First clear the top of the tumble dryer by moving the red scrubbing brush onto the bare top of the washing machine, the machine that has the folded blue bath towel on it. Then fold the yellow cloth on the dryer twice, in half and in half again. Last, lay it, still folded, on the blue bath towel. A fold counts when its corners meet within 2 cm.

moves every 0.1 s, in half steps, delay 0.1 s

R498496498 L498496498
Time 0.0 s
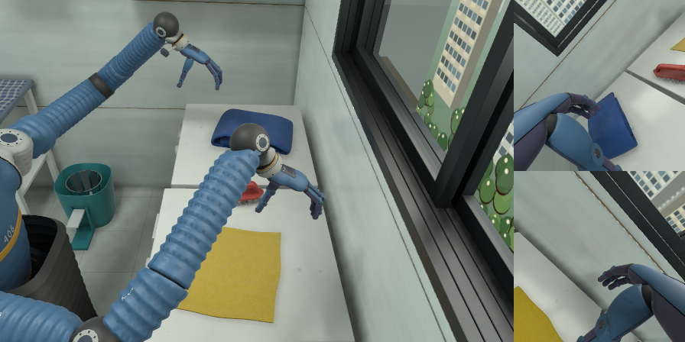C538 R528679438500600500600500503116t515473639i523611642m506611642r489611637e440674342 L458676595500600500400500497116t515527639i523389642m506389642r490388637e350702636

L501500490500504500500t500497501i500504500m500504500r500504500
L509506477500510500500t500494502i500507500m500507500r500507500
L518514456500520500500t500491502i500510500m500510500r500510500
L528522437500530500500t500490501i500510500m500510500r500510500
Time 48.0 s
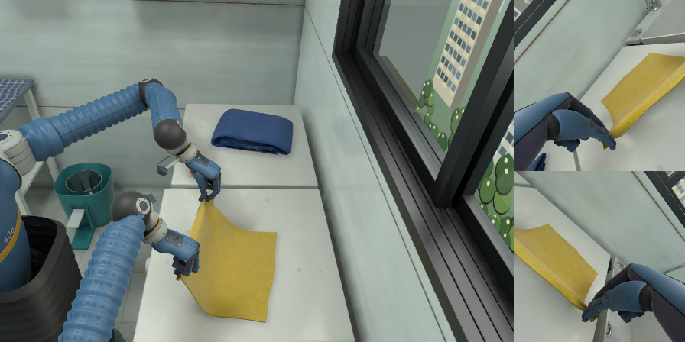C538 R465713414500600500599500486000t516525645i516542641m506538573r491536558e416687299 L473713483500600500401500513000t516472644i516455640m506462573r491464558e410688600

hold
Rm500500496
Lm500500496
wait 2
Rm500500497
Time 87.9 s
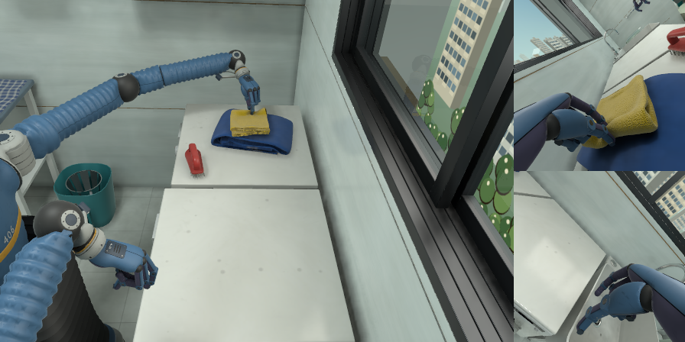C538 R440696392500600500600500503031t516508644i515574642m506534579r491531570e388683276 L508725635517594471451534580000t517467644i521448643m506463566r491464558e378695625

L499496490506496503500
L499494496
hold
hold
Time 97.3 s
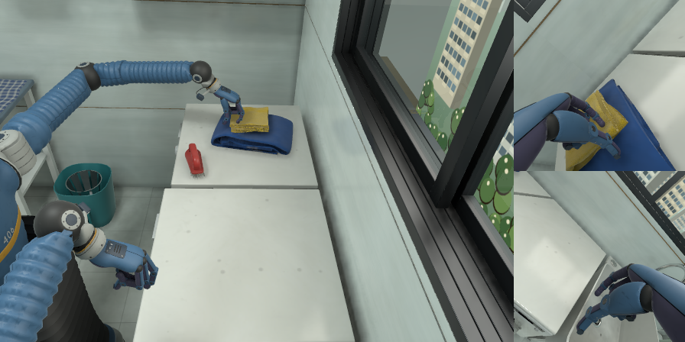C538 R440696392500600500600500503031t516508644i515574642m506534579r491531570e388683277 L487724612509600500400509503022t516486645i515431642m506466579r491468570e340692638

hold
L502496498t499497500i500503500
L504496499t499495500i500504500
L506496497i500504501
L506496497t498495500i500504501
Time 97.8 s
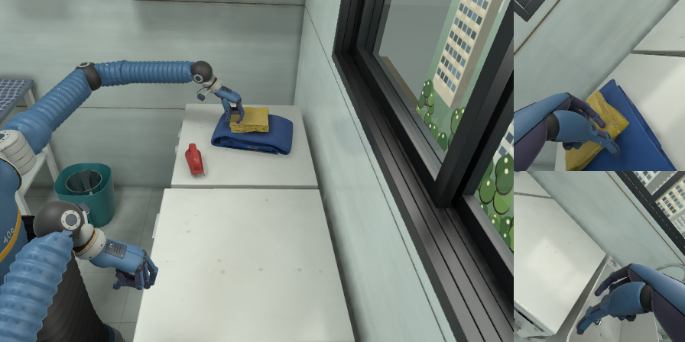C538 R440696392500600500600500503031t516508644i515574642m506534579r491531570e388683277 L488724612509600500400509503016t516482645i515435642m506466580r491468570e341692638

L504496497t498495500i500505500
L504496499i500506500
L504496499t499496500i500506500
L504496497t499496500i500506500
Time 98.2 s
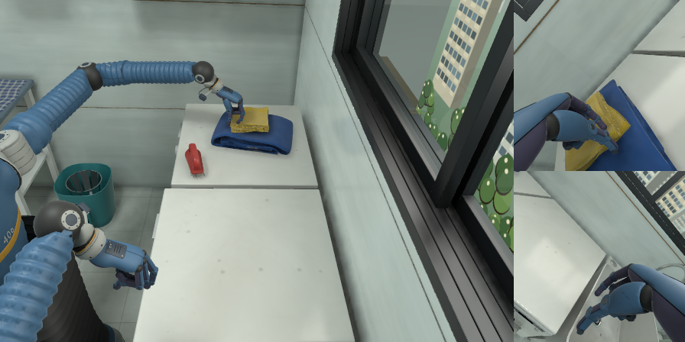C538 R440696392500600500600500503031t516508644i515574642m506534579r491531570e388683277 L490724612509600500400509503010t516479645i515441643m506466580r491468570e342692638

L504496497t499496500i500506500
L504496499t499496499i500507499
Li500507499
Lt499495499i500506499
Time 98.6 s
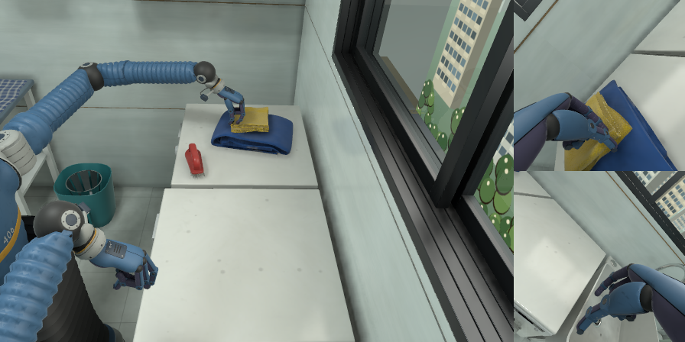C538 R440696392500600500600500503031t516508644i515574642m506534579r491531570e388683277 L491724612509600500400509503002t516474644i515449642m506465580r491468570e343692638

Lt499495500i500505500
Lt499495500i500505500
Lt499495499i500506499
Li500507499
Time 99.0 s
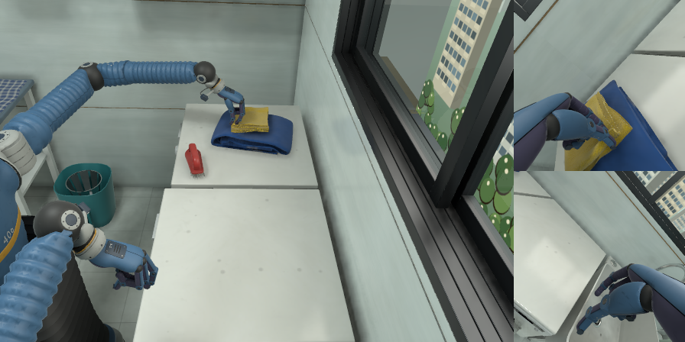C538 R440696392500600500600500503031t516508644i515574642m506534579r491531570e388683277 L491724612509600500400509503000t516472644i515451643m506465580r491468570e343692638

L497492492i500503499
L496490485t500486500i503516493m501501499r500500499
L496490481t501471496i506528484m501500496r500500496
L496494481t502458492i508537476e508492501
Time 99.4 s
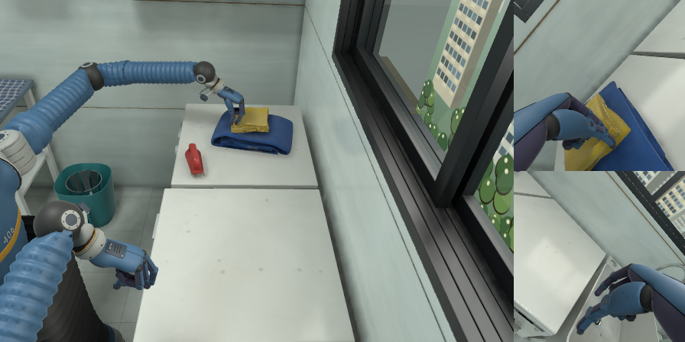C538 R440696392500600500600500503031t516508644i515574642m506534579r491531570e388683277 L490723610509600500400509503000t516470644i515453643m507465579r491468569e344692638

L496496481m500500496r500500496
L496496483m500500496r500499496
L496498487
L497496494m500500496r500499497
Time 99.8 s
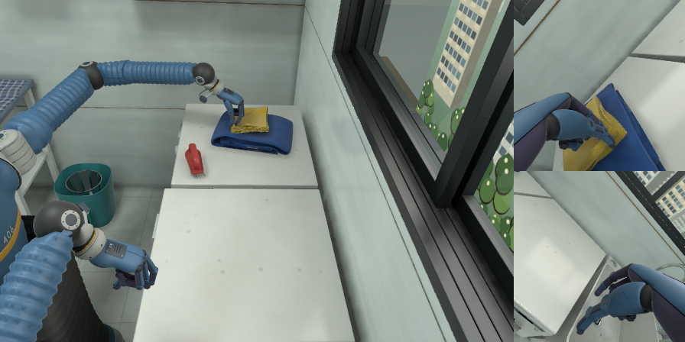C538 R440696392500600500600500503031t516508644i515574642m506534579r491531570e388683277 L490724607509600500400509503000t516470644i515453643m506464577r491467563e344691638

Lr500499497
Lr500499497
Lm500500496r500499497
L499496496r500499498
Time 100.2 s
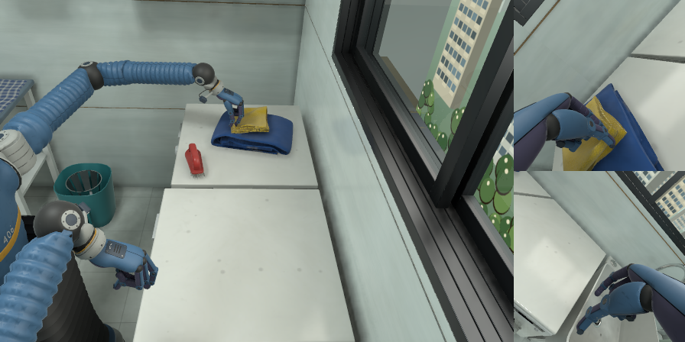C538 R440696392500600500600500503031t516508644i515574642m506534579r491531570e388683277 L490723607509600500400509503000t516470644i515453643m506464576r491466559e344691638

L501496492r500498498
L501498490
L501496494
hold
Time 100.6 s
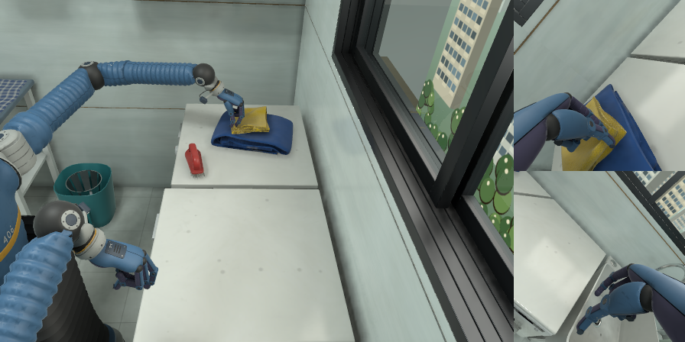C538 R440696392500600500600500503031t516508644i515574642m506534579r491531570e388683277 L491724606509600500400509503000t516470644i515453643m506464576r491464557e344691637

hold
L498496498
hold
Lt501474497i505522486m500501498r500501503
L496494498t499501501i501495496m500501501r500504508
Lt499519500i500477499m500502504r500503508
Lt498524499i500474500r500501507
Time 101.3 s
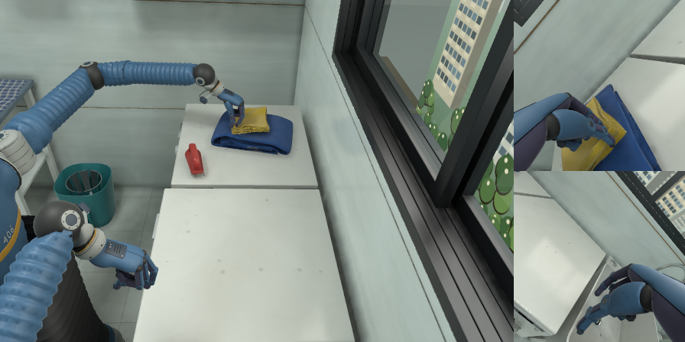C538 R440696392500600500600500503031t516508644i515574642m506534579r491531570e388683277 L490724606509600500400509503003t516474645i515445640m506465578r491468565e344691637

Lt498520498i500478501r500501506
Lt498508499i500493500
Lt499502500
Li500502501
hold
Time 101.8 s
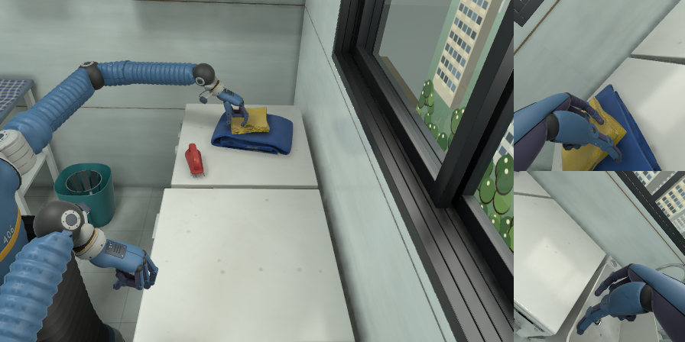C538 R440696392500600500600500503031t516508644i515574642m506534579r491531570e388683277 L490724606509600500400509503030t516491644i515425642m506466580r491469571e344691637

L498494498
hold
L496494498
L496494498
L496488498
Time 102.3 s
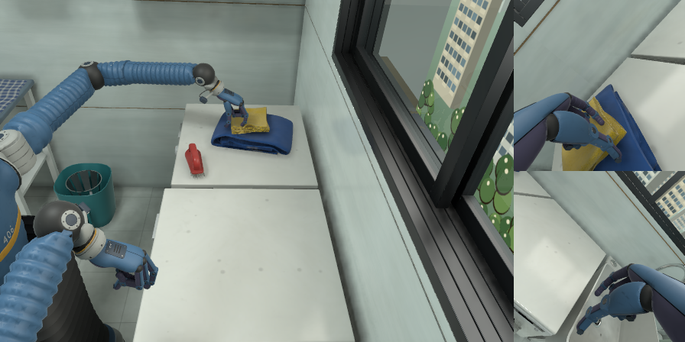C538 R440696392500600500600500503031t516508644i515574642m506534579r491531570e388683277 L490723606509600500400509503030t516491644i515426643m506466580r491469571e344691637

L496470498
L494448497
L487432494
L477424491
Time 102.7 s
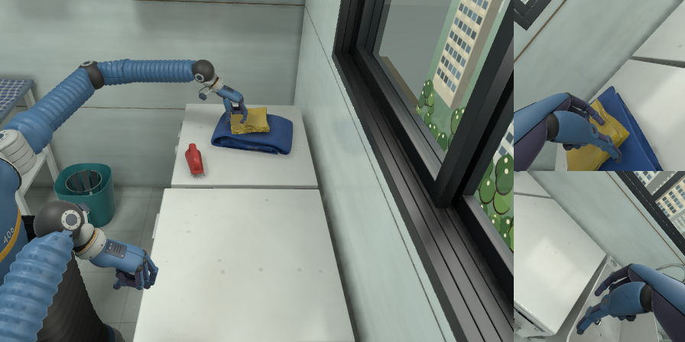C538 R440696392500600500600500503031t516508644i515574642m506534579r491531570e388683277 L489715606509600499400509503030t516491644i515426643m506466580r491469571e344689637

L458422480500496500500
L440428468
L428432460500494500500
L425436460502494500500
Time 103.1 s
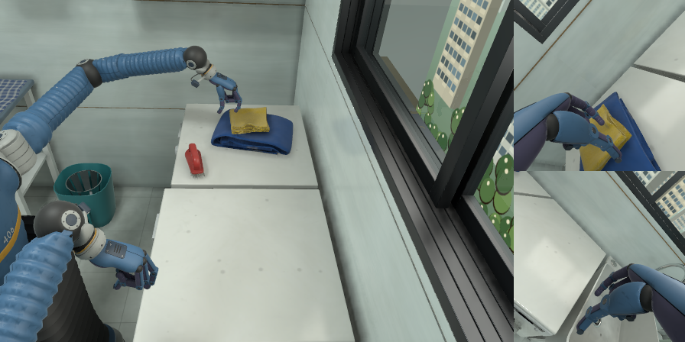C538 R440696392500600500600500503031t516508644i515574642m506534579r491531570e388683277 L478700600509600500400509500030t516491644i515426643m506466580r491469571e339689638

L436446465500496502500
L451460475500498502500
L474478484500498502500
hold
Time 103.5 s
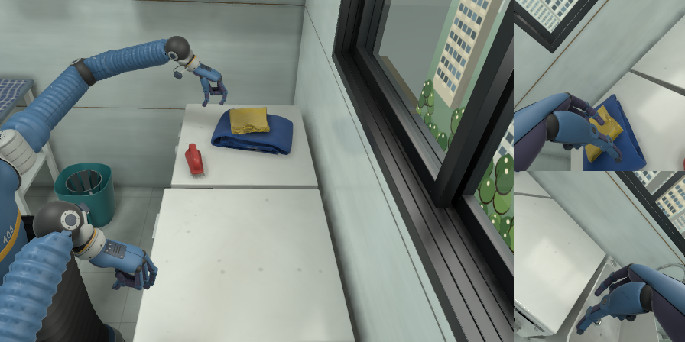C538 R440696392500600500600500503031t516508644i515574642m506534579r491531570e389683277 L468693595509600501400509497030t516491644i515426643m506466580r491469571e335689639

hold
hold
hold
hold
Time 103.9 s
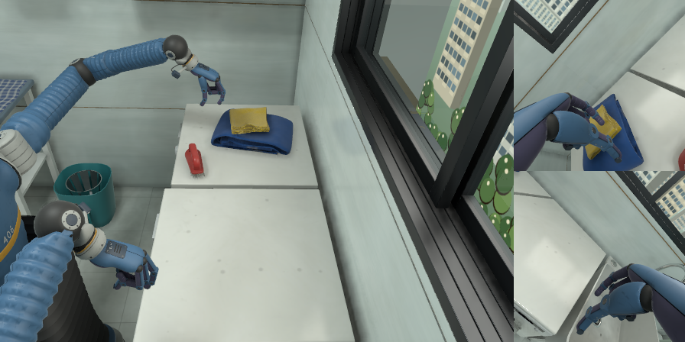C538 R440696392500600500600500503031t516508644i515574642m506534579r491531570e389683277 L468693595509600500400509497030t516491644i515426643m506466580r491469571e335688639

hold
L498496498
hold
hold
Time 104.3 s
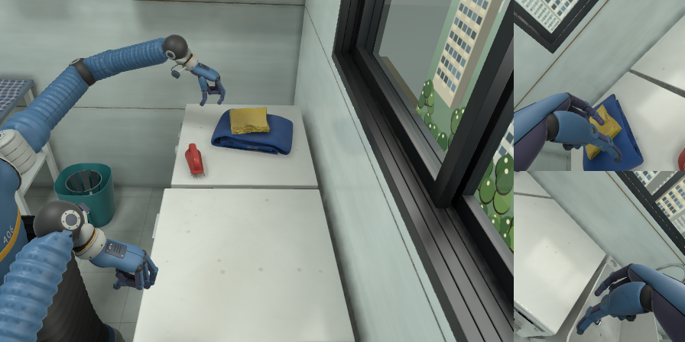C538 R440696392500600500600500503031t516508644i515574642m506534579r491531570e388683277 L468693595509600500400509497030t516491644i515426643m506466580r491469571e335688639

hold
hold
hold
hold
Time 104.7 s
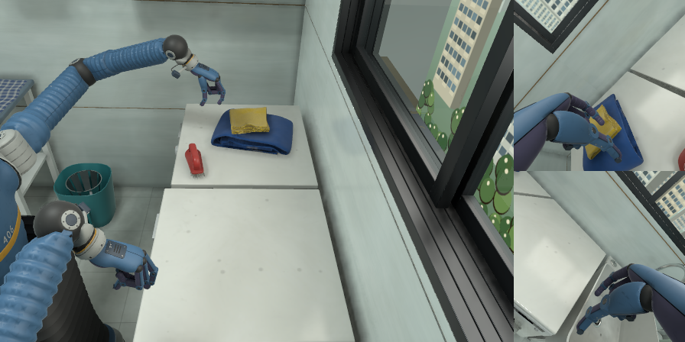C538 R440696392500600500600500503031t516508644i515574642m506534579r491531570e388683277 L468693595509600500400509497030t516491644i515426643m506466580r491469571e335688639

done
